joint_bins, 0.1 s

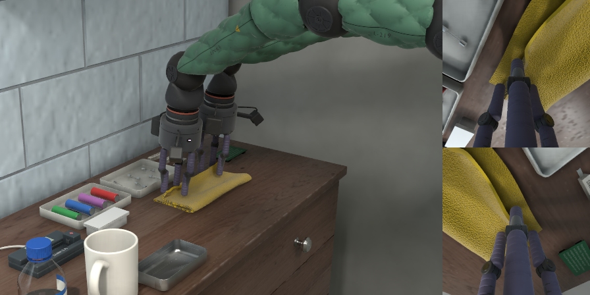R joints -14 88 -2 34 -24 61 -61, 737 27 811, 11 0 -99, 99 -8 11, 34. L joints 1 73 1 51 -26 51 -18, 737 159 811, 11 0 -99, -52 -85 -5, 34. Torso joints 240. Camera -3 1179 1356, 50 -80 -34, -84 -53 2

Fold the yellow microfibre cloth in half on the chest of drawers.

127 128 126 126 129 133 127 137 127 126 127 128 130 131 127 137 128
